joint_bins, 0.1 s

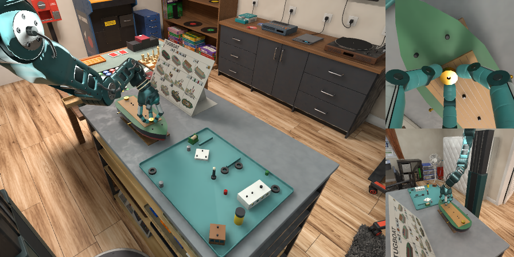R joints -40 38 50 -39 -96 -79, 488 260 934, -1 0 -100, -47 88 1, 23, tips 0 -21 152, 17 10 152, -16 9 152. Torso joints 827. Base. Camera 42 -527 1586, 52 58 -63, 75 -67 0

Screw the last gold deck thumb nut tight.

129 117 147 132 147 91 39 128 127 128 128 129 128 128 128 128 128 128 128 128
